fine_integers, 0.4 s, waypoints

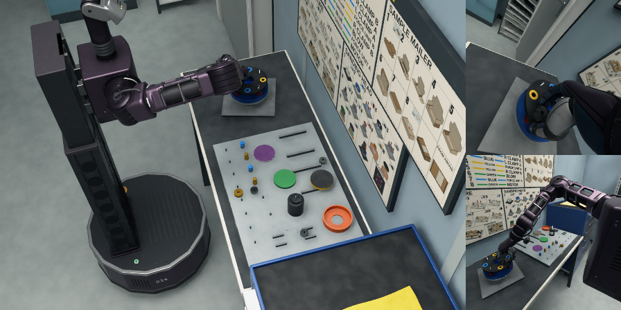R 462 57 119, 0 -1 -100, 60 80 -1, 36, tips 13 15 104, 20 64 105, 5 64 105, -8 34 55, -18 33 50. Base. Camera 129 -1400 1577, 12 61 -78, 96 -28 -7
46205,5699,11873,-9983,-29775,150,3622,1277,1495,10424,2043,6378,10502,490,6377,10512,-788,3378,5504,-1767,3295,5020,0,0,0

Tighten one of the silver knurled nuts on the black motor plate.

46446,6025,12002,-5977,-30894,-38,3625,1271,1453,10422,2052,6328,10509,490,6371,10516,-790,3363,5457,-1770,3316,4999,-15,-13,0
